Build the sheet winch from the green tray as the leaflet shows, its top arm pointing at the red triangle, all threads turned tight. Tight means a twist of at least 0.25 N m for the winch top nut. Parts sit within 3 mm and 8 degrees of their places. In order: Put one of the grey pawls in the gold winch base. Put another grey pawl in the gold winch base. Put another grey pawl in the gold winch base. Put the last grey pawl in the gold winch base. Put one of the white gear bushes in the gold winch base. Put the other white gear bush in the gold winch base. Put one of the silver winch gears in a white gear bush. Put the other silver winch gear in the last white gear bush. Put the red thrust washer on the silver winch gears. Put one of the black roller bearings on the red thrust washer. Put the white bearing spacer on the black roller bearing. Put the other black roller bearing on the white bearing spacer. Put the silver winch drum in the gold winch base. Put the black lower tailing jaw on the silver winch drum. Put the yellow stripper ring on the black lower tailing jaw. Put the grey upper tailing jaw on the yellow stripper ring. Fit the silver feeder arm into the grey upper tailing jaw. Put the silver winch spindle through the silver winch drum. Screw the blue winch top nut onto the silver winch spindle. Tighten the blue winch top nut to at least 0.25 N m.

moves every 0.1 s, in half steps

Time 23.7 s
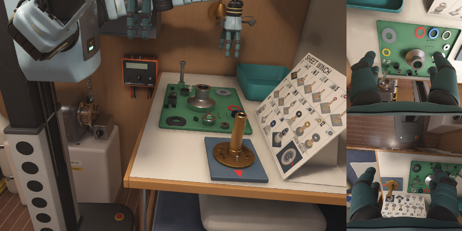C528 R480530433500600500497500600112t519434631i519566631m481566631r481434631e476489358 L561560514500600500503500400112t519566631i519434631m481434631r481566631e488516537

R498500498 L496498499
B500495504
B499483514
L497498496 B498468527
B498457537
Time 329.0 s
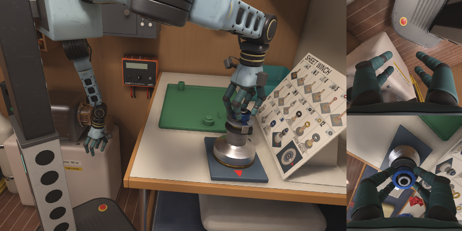C528 R553576406500600500585500552035t519475631i519526631m481526631r481473631e498502356 L411694514483598490454483413046t519531631i519469631m481469631r481531631e403566516

R498500500500546500500i500495499m500496499r500505499e498508500
R498500500500570500500t500508498i500487496m500487497r500514497
R498498500500598500500t500513496i500480493m500479493r500523493
R496498501500622500500t500514495i500480492m500478492r500523492
R496498501500638500500t500516494i500478491m500475490r500525490
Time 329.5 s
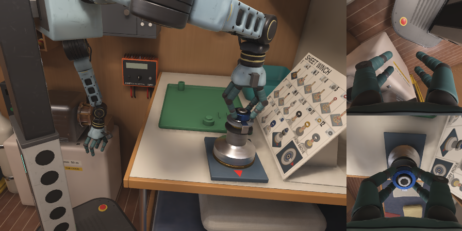C528 R553576406500600500600500495028t519478630i519522630m481524631r481475631e498503356 L411694514483598490454483413046t519531631i519469631m481469631r481531631e402566516

R496498501500646500500t500517494i500475490m500472489r500528489
R496496501502648498500t500518493i500472487m500469486r500530487e498504498
R494496501502648498500
R494496501502648498500
R494498503502650500500r500530487
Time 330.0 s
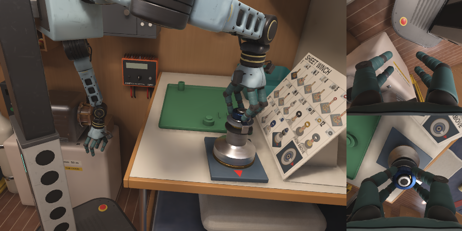C528 R553576406501600500547499412025t520480629i519521630m481524630r481476630e498503356 L411694514483598490454483413046t519531631i519469631m481469631r481531631e402566516

R492496503502650500500e500504500
R492496503500650500500e500506500
R492496503500648500500
R493496505502648500500
R493496505502648498500
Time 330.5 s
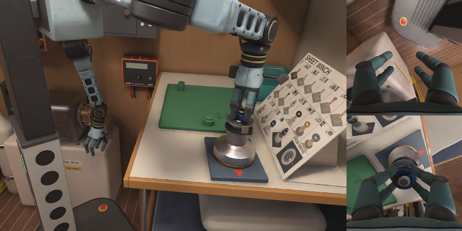C528 R553576406500600500448500415025t520480629i519521630m481524630r481476630e498503356 L411694514483598490454483413046t519531631i519469631m481469631r481531631e402566517

R493496505502648498500
R493496507500648500500e500504500
R495496507500650500500 Le503500491
R495496507500650500500
R495496509502650498500
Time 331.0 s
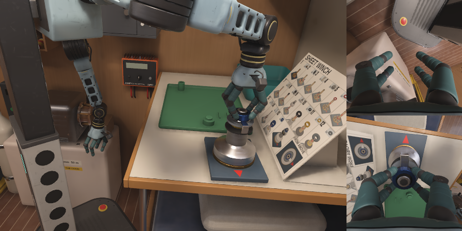C528 R553576405500600500400500502025t520480629i519521630m481524630r481476630e497503356 L411694514483598490454483413046t519531631i519469631m481469631r481531631e402566516

R497496509502648498500
R497496509502648498500t498515494i501472487m501469486r501530487
R499496508500648500500e502504502
R499496508500648500500i501473488m501469486r501530487e502506502
R499496506500648500500e502506502
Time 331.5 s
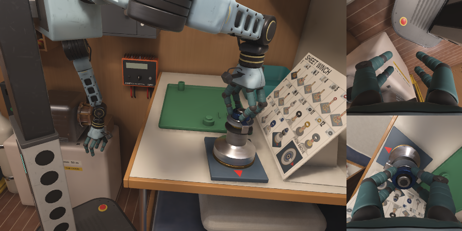C528 R552577406500600500450500587025t520479629i519521630m481523630r481476630e497504356 L411694514483598490454483413046t519531631i519469631m481469631r481531631e402566516

R501496506500648500500
R501496506500650500500
R501496504502642500500i501473488m501469486r501530487
R501496504502604498500i501473488m501469486r501530487
Ri501474488m501469486r501531487
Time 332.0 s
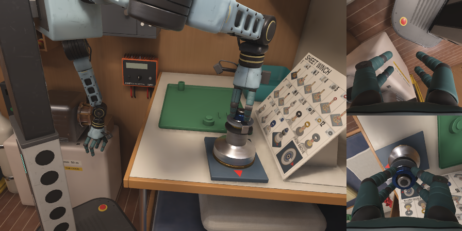C528 R552577406501600500538500592025t520479629i519521630m481523630r481475630e497503356 L411694514483598490454483413046t519531631i519469631m481469631r481531631e402566516

R500496502500524500500i501474488m501469486r501531487
Ri501474488m501469486r501531487
Rt498516495i502474488m502469486r502531487
Ri502474488m502469486r502531487
Rt499508498i501486496m501484495r501516495
Rt500500499i500501500m500499500r500501500
R500494502500494500500t500498500i500502500m500502500r500498500
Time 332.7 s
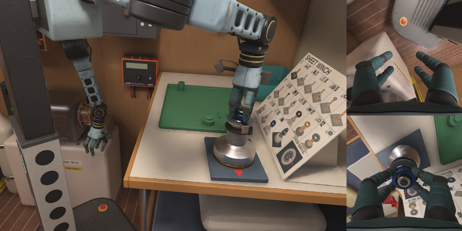C528 R552576406500600500544500590027t520478630i519521630m481524631r481474631e498503356 L411694514483598490454483413046t519531631i519469631m481469631r481531631e402566516

R500496502500482500500t500496500i500504500m500504500r500496500
R498496502500464500500t500497500i500504500m500504500r500497500
R498496500500442500500e498506498
R498498500500414500500r500499500
R498498500500388500500
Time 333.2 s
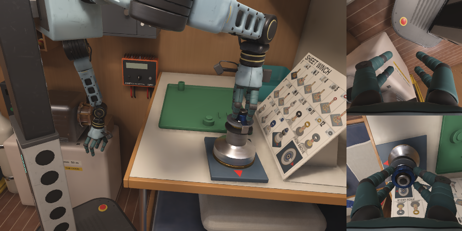C528 R553576406500600500510500600036t520474630i519526630m481528631r481470631e498504356 L411694514483598490454483413046t519531631i519469631m481469631r481531631e402566516

R496498501500368498500
R498498500500358498500r500501500
R498498500500354500500e500502500
R498498500498352500500 Le501500494
R496498503498350500500
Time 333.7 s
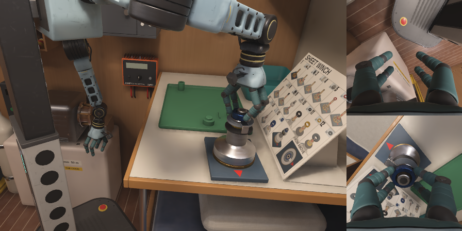C528 R553576406500600500422500563037t520473630i519526630m481529631r481471631e497504356 L411694514483598489454483413046t519531631i519469631m481469631r481531631e402566516

R496498503500350500500t499501499
R496498501500352500500
R496498501500352500500
R498498500500352498500e498502500
R498498502500350498500
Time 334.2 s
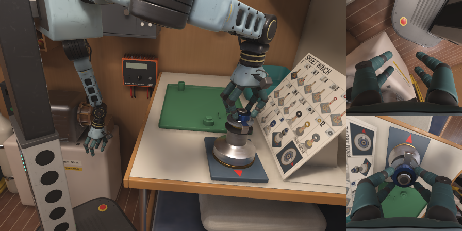C528 R553576406500600500406500465038t519474629i519528631m481529631r481471631e498503356 L411694514483598490454483413046t519531631i519469631m481469631r481531631e402566516

R496498501500350498500
R496498501500350500500i500498499
R498498500498352500500t501500501e500502500
R498498500498352500500i500497499
R498498500500352500500
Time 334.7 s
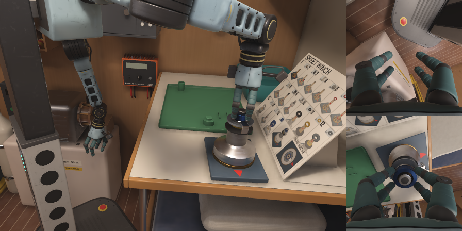C528 R553576406500600500483500402038t520474630i519528630m481529631r481471631e498503356 L411694514483598490454483413046t519531631i519469631m481469631r481531631e402566516

R496498501500352500500i500497500
R496498501500350500500i500497500
R496498501500350500500i500497500e500502500
R496498501500350500500
R498498500500352500500
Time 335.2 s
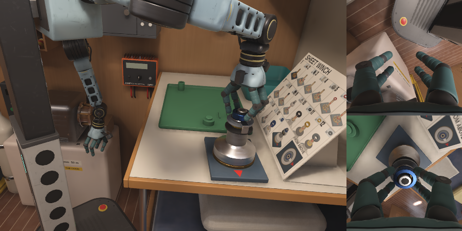C528 R553576406500600500576500435036t520474630i519526630m481529631r481471631e498503356 L411694514483598490454483413046t519531631i519469631m481469631r481531631e402566516

R496500501500352500500
R496498501500352500500m500499500
R498498500500352500500e500502500
R498498500500352500500
R498498500500376500500i500501500
